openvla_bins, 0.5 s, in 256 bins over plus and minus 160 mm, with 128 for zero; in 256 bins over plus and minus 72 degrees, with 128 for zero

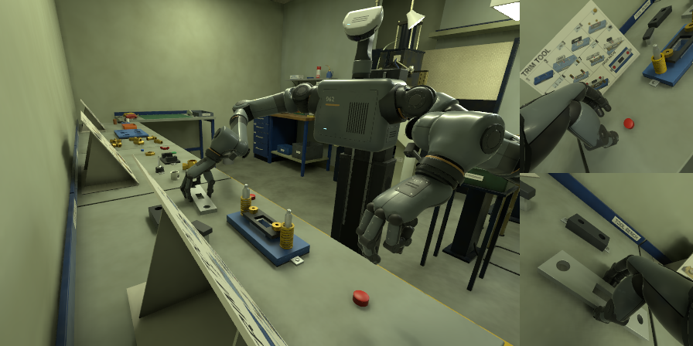R -213 80 893, -2 95 31, -90 11 -43, 48, tips 16 14 123, 26 78 125, 6 78 124, -13 40 61. L 215 130 436, -1 95 31, 95 -8 31, 40, tips 17 -18 124, 26 -75 125, 6 -75 125, -13 -40 67. Base. Camera 1232, 2 -95 -31

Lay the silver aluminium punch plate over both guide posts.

129 121 125 128 124 127 87 127 115 134 129 134 130 128 134 130 128 128 126 128 128 128 128 128 128 107 128 128 128 128 128 128 128 128 128 128 128 128 128 128 128
